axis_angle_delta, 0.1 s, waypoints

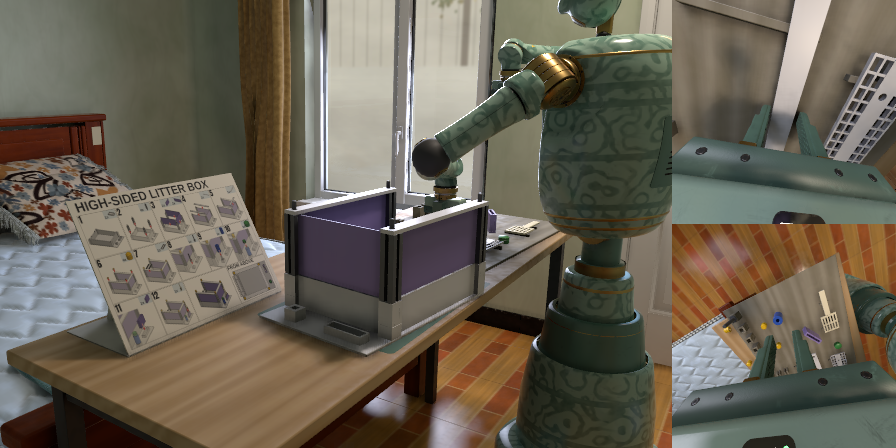R 481 -234 1134, 0 0 -100, -100 0 0, 24. L 372 201 811, 0 0 -100, -98 -20 0, 38. Base. Camera -746 1544 1265, 75 -62 -23, -64 -77 0

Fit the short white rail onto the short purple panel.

right position: 0.0 0.0 -0.1; rotation: -0.13 -0.98 -0.17 0.1
left position: 0.0 0.2 -0.7; rotation: 0.07 1.00 -0.02 0.3
base: 0.0 0.0 0.0
